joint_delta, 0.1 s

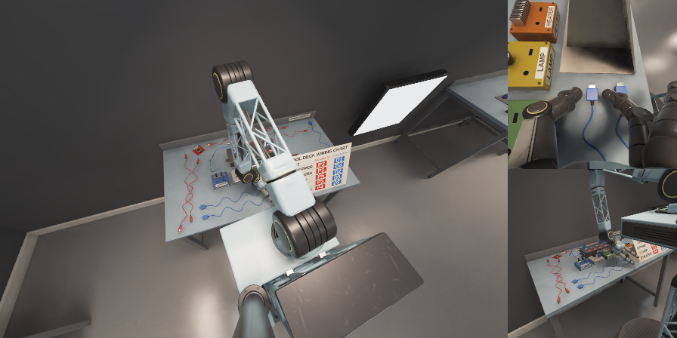R joints -3 65 3 131 -94 43 -67, 415 -140 903, -11 -65 -75, -99 16 1, 35, tips 0 -30 176, 30 124 157, 0 28 178, -30 123 159. Torso joints 754. Camera 3 176 1891, 49 -21 -85, -40 -92 0

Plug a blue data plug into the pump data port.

R497512497496487500512501t500501500i500500500m500500500r500503498
